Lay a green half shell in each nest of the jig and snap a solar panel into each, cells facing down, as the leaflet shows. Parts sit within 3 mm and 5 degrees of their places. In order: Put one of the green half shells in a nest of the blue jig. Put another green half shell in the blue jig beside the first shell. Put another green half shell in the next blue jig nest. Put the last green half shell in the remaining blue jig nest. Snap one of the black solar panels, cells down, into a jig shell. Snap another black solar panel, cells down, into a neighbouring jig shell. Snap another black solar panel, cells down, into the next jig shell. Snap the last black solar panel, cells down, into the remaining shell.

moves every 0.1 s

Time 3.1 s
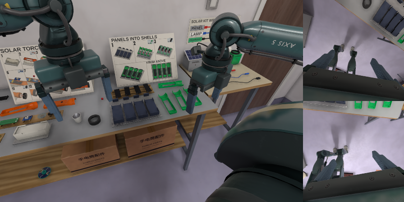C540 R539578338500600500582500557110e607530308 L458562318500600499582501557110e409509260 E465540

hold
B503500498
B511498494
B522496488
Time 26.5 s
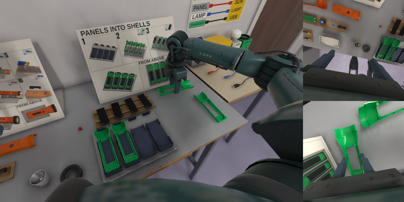C546 R523608376507600503534501406041e580555329 L412560282500600499589501545110e371517221 E474546

R480479468499469501500
R478491463499467501500
R478498462498467501500
R477501462498466501500
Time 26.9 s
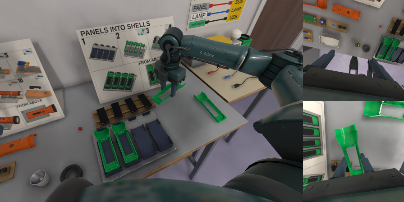C546 R514603360503600504574501433041e582554329 L412560282500600499589501545110e371517221 E474546

R476503461498466501500
R475503460498466501500
R476501460499466500500
R477499461499467500500
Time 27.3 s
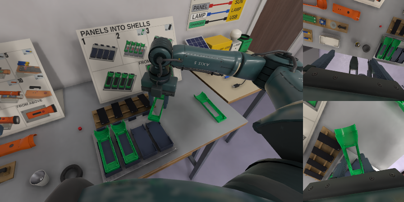C546 R504603343501600504598500479041e578556330 L412560282500600499589501545110e371517221 E474546

R476498461498467500500
R475498461498466500500
R477500463498468500500
R481504466498472500500
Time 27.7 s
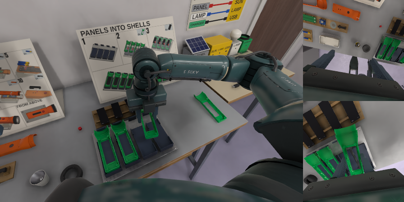C546 R493603326499600501596500529041e568557333 L412560282500600499589501545110e371517221 E474546

R487510476499484500500
R492513486500494500500
R497512493
R499507498
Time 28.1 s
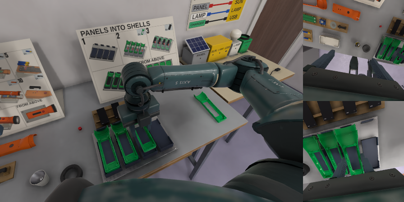C546 R489608318500600501590500543041e563560333 L412560282500600499590501545110e371517221 E474546

R500503500
hold
hold
R500505500
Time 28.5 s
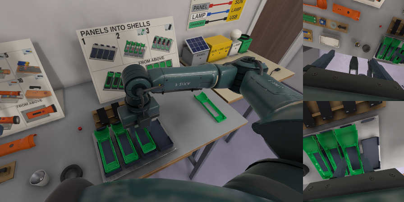C546 R489608318499600501590500543041e563561333 L412560282500600499590501545110e371517221 E474546

R501510500
R500511501
R499508501
R499507501
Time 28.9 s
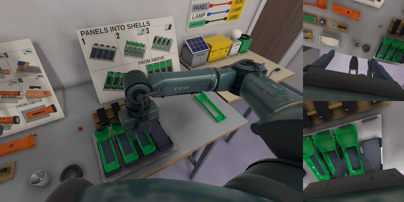C546 R489613319499600501590500543041e563563333 L412560282500600499589501545110e371517221 E474546

R500506500
R500504500
hold
hold
R500500500
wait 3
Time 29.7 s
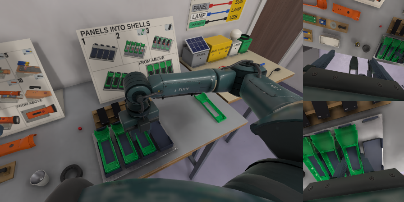C546 R489614319499600501590500543041e563563333 L412560282500600499589501545110e371517221 E474546

R500500500500500500514
R500500500500500500509
hold
hold
hold
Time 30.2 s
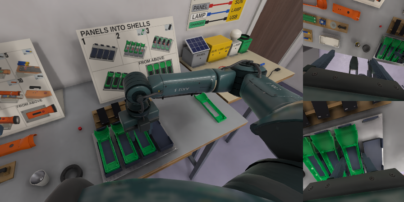C546 R489614319499600501590500543050e563563333 L412560282500600499589501545110e371517221 E474546

R500493500
R501484500
R512481506
R527483513500500500512
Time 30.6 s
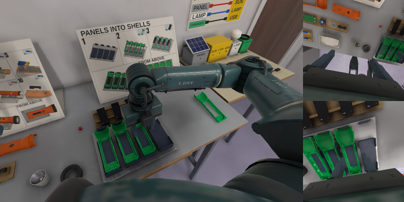C546 R493607321499600501590500543051e565560333 L412560282500600499590501545110e371517221 E474546

R538490519501500501500
R543496522
R545498522501500500500
R545497523501500500500
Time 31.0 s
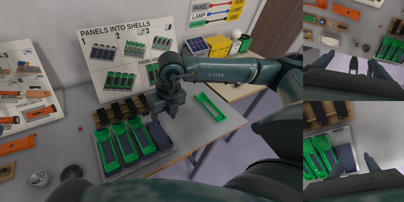C546 R512605330498600502590501543062e585555326 L412560282500600499590501545110e371517220 E474546

R546497523501500500500
R547497524502500500500
R546499523
R547501523501500500500
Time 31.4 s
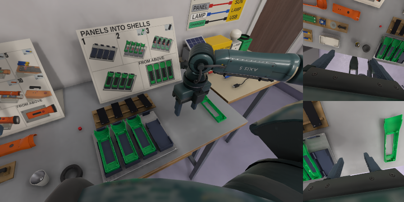C546 R532604340498600504590500543062e602548315 L412560282500600499589501545110e371517221 E474546

R548501523502500501500
R548501522
R546501521501501500500
R542502520501501500500
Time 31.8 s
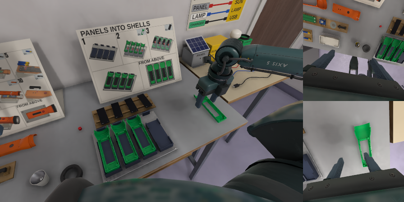C546 R553605350497600506590501543062e613541302 L412560282500600499589501545110e371517220 E474546

R532506515501500500500
R521511509
R511512504
R504509501
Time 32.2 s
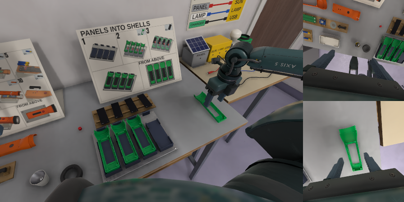C546 R561609353496600507590500543062e615539298 L412560282500600499589501545110e371517220 E474546

R501505500
hold
hold
R500508500
